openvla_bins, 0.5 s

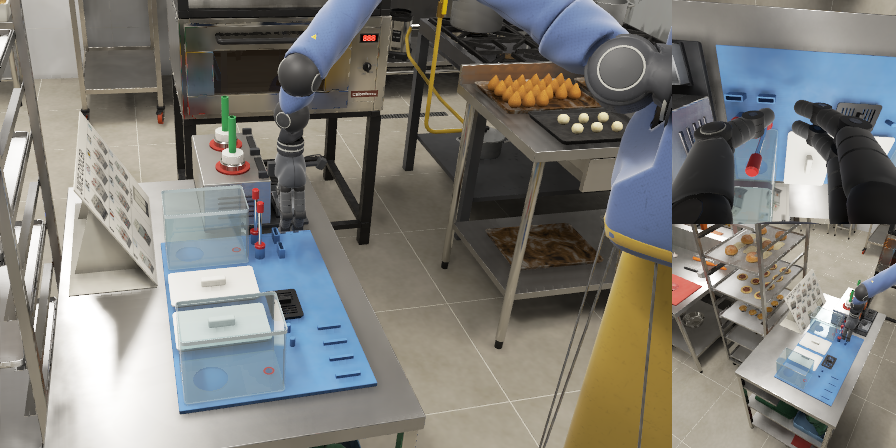R -113 -10 1703, -7 85 52, 25 52 -81, 24, tips 0 -24 177, 15 22 178, -15 22 178. Base. Camera 1000, 6 -86 -51

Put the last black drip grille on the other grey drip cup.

130 192 59 128 128 128 40 128 128 128 128 128 128 128 128 128 128 128 128
